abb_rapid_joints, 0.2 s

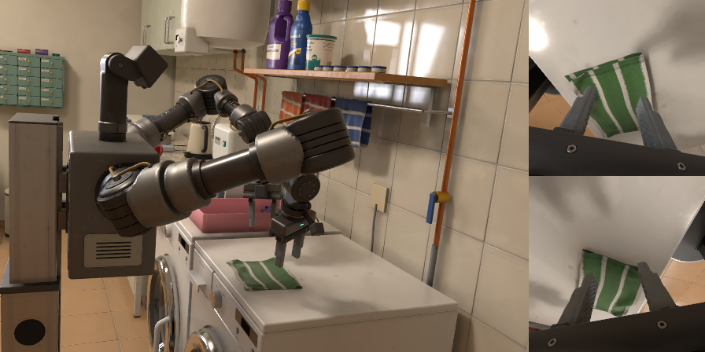R joints 121 36 -111 125 -57 15 66, 454 -155 961, 8 28 -96, -89 -42 -19, 50. L joints 124 20 -117 111 -55 26 60, 484 106 968, -1 -16 -99, 83 -55 8, 50. Torso joints 638. Base. Camera -50 -1242 1375, 36 92 -18, 93 -35 8
T_ROB_R: MoveAbsJ [121.0,35.6,-110.8,125.3,-56.8,14.5,66.3], vmax, fine, tool0;
T_ROB_R: g_MoveTo 50.3;
T_ROB_L: MoveAbsJ [124.4,19.8,-117.1,110.8,-54.7,25.6,59.6], vmax, fine, tool0;
T_ROB_L: g_MoveTo 50.3;
Set_torso [637.9];
Set_base [0.0,0.0,0.0];

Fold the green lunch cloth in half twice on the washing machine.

T_ROB_R: MoveAbsJ [121.1,31.6,-110.0,126.4,-57.3,13.3,62.9], vmax, fine, tool0;
T_ROB_L: MoveAbsJ [123.6,16.5,-117.9,106.6,-54.5,28.0,51.4], vmax, fine, tool0;
